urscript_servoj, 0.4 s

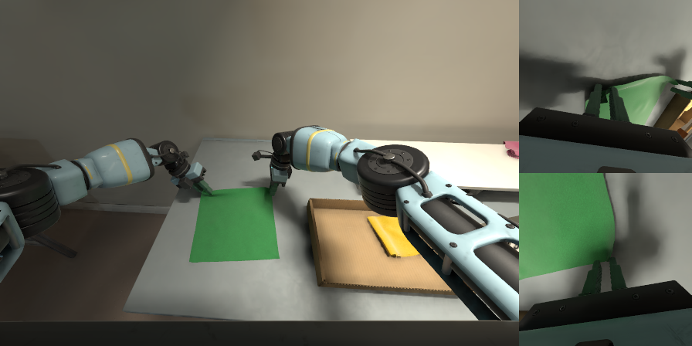R joints 103 0 -117 37 120 -69 -59, 602 -49 31, -12 17 -98, 99 1 -12, 16. L joints 98 32 -104 58 -59 58 -168, 601 201 28, 0 -47 -88, -4 -88 47, 16. Torso joints 459. Base. Head 0 46. Camera 162 0 577, 70 0 -72, 0 -100 0
servoj([1.7897, 0.0055, -2.0340, 0.6466, 2.0963, -1.1956, -1.0365]) # right
rq_move(218) # right
servoj([1.7113, 0.5550, -1.8122, 1.0183, -1.0262, 1.0076, -2.9394]) # left
rq_move(218) # left
set_torso([0.459])
set_base([0.000, 0.000, 0.0000])
set_head([-0.0009, 0.7979])

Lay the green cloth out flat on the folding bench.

servoj([1.8121, 0.0350, -2.0457, 0.7310, 2.0629, -1.1295, -0.9904]) # right
rq_move(183) # right
servoj([1.7150, 0.5570, -1.8092, 1.0154, -1.0251, 1.0158, -2.9417]) # left
rq_move(184) # left
